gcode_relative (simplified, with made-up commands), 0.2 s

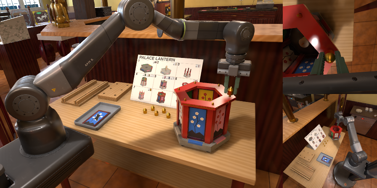R 567 -522 249, 0 0 -100, 10 -99 0, 23. Base. Camera -222 -630 610, 74 51 -44, 54 -84 -7

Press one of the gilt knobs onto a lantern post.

G91 G1 X-0.1 Y-0.2 Z-7.3 A0.0 B0.0 C0.0 S0.1
